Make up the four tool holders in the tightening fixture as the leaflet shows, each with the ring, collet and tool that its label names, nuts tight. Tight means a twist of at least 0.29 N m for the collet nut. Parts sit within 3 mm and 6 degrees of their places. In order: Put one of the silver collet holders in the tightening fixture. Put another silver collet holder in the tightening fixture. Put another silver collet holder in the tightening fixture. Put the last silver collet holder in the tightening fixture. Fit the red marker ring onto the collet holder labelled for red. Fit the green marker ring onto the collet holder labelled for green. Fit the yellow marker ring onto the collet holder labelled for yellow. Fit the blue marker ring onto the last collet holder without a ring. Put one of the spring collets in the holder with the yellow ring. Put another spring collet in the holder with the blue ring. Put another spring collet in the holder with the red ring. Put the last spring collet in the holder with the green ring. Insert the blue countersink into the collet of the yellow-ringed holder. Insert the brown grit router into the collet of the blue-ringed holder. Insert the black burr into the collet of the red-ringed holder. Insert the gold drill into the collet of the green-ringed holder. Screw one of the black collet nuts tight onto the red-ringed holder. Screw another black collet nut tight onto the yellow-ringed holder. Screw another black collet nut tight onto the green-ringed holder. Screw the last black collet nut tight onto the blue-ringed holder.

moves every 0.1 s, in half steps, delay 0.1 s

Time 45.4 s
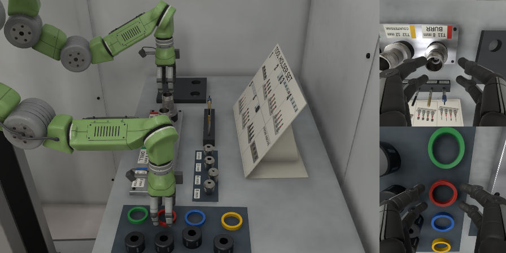C534 R478695443500600500504500600058t518463647i518537647m482537647r482463647e402627451 L476665572500600500506500600051t518533647i518466646m482466646r482533646e405628556

L512514623500498500500
L513516629
L513518629
L513516627
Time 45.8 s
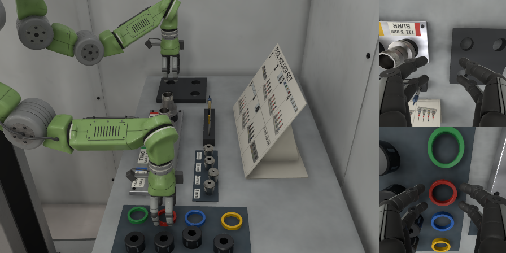C534 R478695444500600500504500600058t518463647i518537647m482537647r482463647e402627451 L479668597500600499506501600052t518534647i518466647m482466646r482535647e412626565

L512514623
L512514617504498497500
L509512598
L506508572
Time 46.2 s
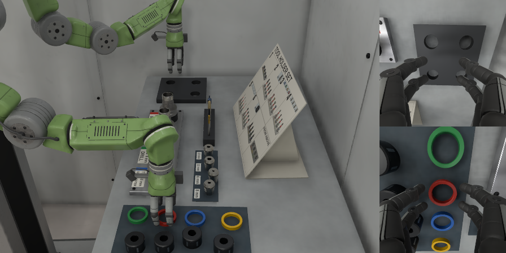C534 R478695444500600500504500600058t518463647i518537647m482537647r482463647e402627451 L482672623499600499505501600052t518534647i518466647m482466646r482535647e421623579

L504502542
L500500516
L498498500502500500500
hold
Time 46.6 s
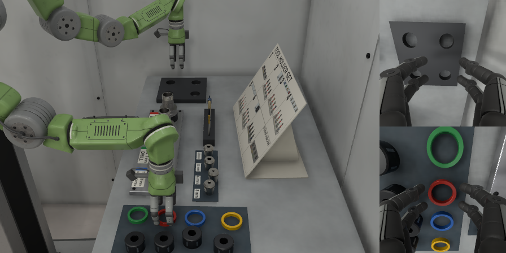C534 R478695444500600500504500600058t518463647i518537647m482537647r482463647e402627451 L483673634500600499505501600052t518534647i518466647m482466646r482535647e424620585

hold
hold
hold
L500498500
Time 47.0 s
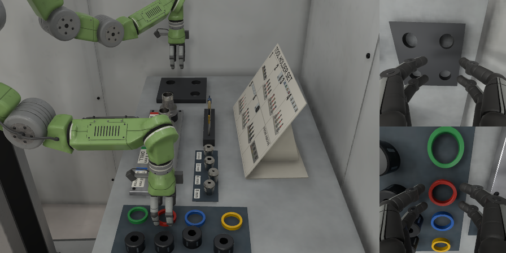C534 R478695444500600500504500600058t518463647i518537647m482537647r482463647e402627451 L483673634500600500505500600052t518534647i518466647m482466646r482535647e424620585

hold
L500498498
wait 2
R500514498t500503500i500497500m500497500r500503500
R500526498t500505500i500495500m500495500r500505500
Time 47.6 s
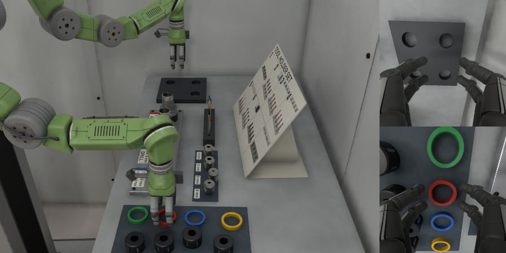C534 R478695444500600500504500600058t518463647i518537647m482537647r482463647e402627451 L484673634500600500505500600052t518534647i518466647m482466646r482535647e424620585

R500522498t500505500i500495500m500495500r500505500
Rt500505500i500495500m500495500r500505500
R498502498t500505500i500495500m500495500r500505500
Rt500505500i500495500m500495500r500505500
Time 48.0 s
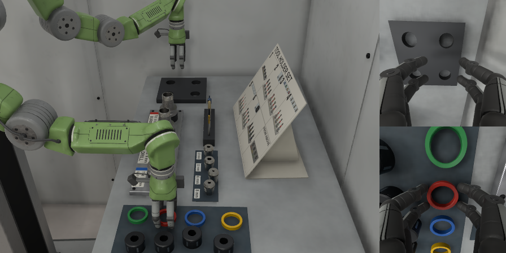C534 R479699444500600500504500600048t518469647i518532647m482532647r482468647e402628451 L484673634500600500505500600052t518534647i518466647m482466646r482535647e424620585

Rt500505500i500495500m500495500r500505500
Rt500500499i500499500m500500499r500505500
Rt500503499i500496499m500496499r500504499
Rt500509498i500488497m500487497r500511497
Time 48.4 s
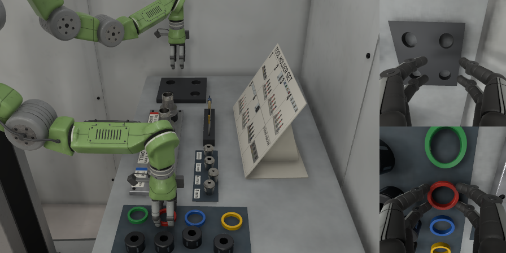C534 R479698444500600500504500600042t518472647i518530647m482530647r482472647e402628451 L483673634500600500505500600052t518534647i518466647m482466646r482535647e424620585

Rt500514496i500480494m500480494r500518494
Rt500515496i500479494m500478494r500520494
R498498498
R501484504
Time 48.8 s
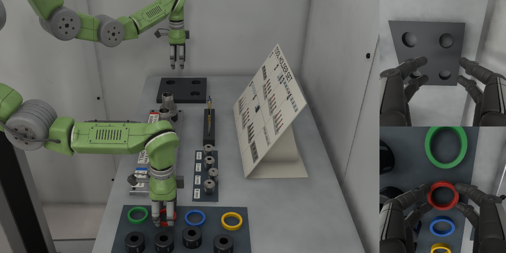C534 R479699444500600500504500600038t519473646i518527646m482528646r482474646e402628451 L484673634500600500505500600052t518534647i518466647m482466646r482535647e424620585

R504466516m500480494
R515452540
R525446565
R532448589
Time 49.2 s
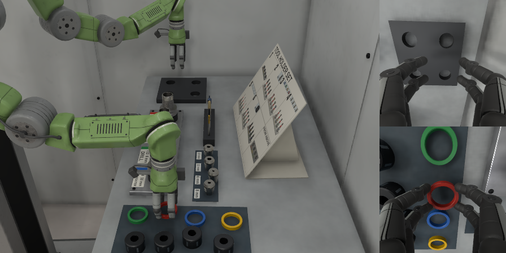C534 R480693448500600500504500600038t519473646i518527646m482527646r482474646e403626451 L484673634500600500505500600052t518534647i518466647m482466646r482535647e424620585

R534454604
R533460613
R529466613
R521468614
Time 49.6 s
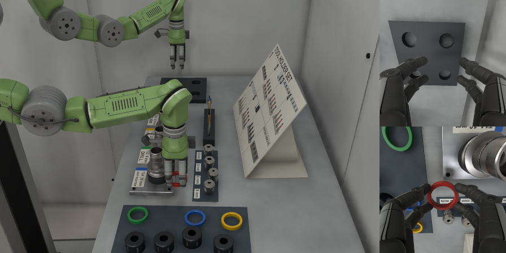C534 R488683469500600499504501600038t519473646i518527646m482527646r482474646e411621457 L484673634500600500505500600052t518534647i518466647m482466646r482535647e424620585

R516468617
R510470618
R504470619
R498470619
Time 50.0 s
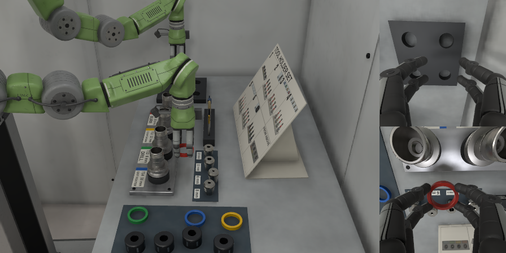C534 R492677494500600499504501600038t519473646i518527646m482527646r482474646e420615466 L484673634500600500505500600052t518534647i518466647m482466646r482535647e424620585

R492468618
R485470617
R479470618
R473470617
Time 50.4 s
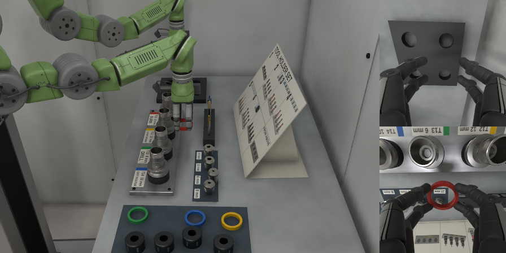C534 R491671520500600499504501600038t519473646i518527646m482527646r482474646e425609478 L484673634500600500505500600052t518534647i518466647m482466646r482535647e424620585

R467470613e511472565
R461472612e505490538 Le500482500
R456478611e503470566 Le500482500
R455490605
